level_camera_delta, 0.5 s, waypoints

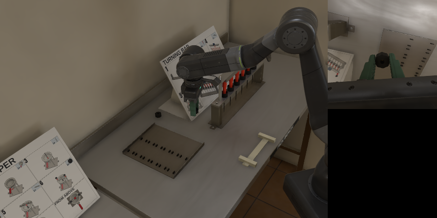R 48 797 1054, -1 100 -1, -33 -1 -94, 27. Base. Camera 962, -5 59 80, 100 9 0

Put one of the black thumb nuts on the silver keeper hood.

R574435592501448500490 B500500500
